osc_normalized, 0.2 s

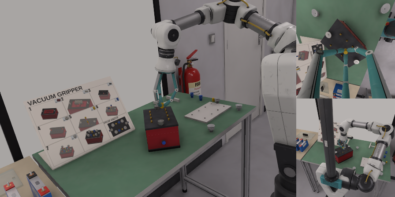R 493 97 168, 16 10 -98, -91 40 -11, 10, tips 0 -12 199, 10 6 200, -10 6 199. Base. Camera -188 721 517, 74 -59 -33, -66 -74 -13

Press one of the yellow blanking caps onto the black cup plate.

[0.076, 0.160, -0.015, -0.088, 0.129, 0.050, 1.00, 0.000, 0.000, 0.000, 0.000, 0.000, 0.000, 0.000, 0.000, 0.000, 0.000, 0.000, 0.000]
